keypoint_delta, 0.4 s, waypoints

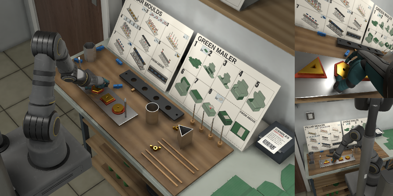R -206 1318 1362, -7 94 33, 98 1 18, 31, tips 14 11 91, 13 70 92, 5 38 52. Base. Camera 1349, 1 71 70, 100 -1 0

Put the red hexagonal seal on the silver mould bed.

R500509500515499502486499497t500504500i501495499m500500500
